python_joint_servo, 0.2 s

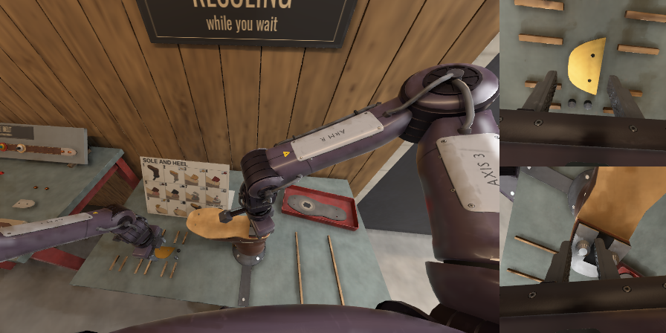R joints 109 18 -115 121 -65 6 80, 348 -42 273, 0 -1 -100, 94 34 0, 27. L joints 75 62 -122 94 -44 -11 21, 379 359 51, 0 0 -100, 99 -16 0, 62. Torso joints 849. Base. Camera 135 -4 800, 68 -5 -74, -7 -100 0
right.servo_j([1.906, 0.321, -2.015, 2.113, -1.131, 0.104, 1.392])
right.gripper.move(0.027)
left.servo_j([1.304, 1.087, -2.135, 1.647, -0.774, -0.185, 0.359])
left.gripper.move(0.062)
torso.move(0.849)
base.move(0.000, 0.000, 0.000)

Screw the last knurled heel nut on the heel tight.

right.servo_j([1.957, 0.300, -2.066, 2.119, -1.072, 0.125, 0.936])
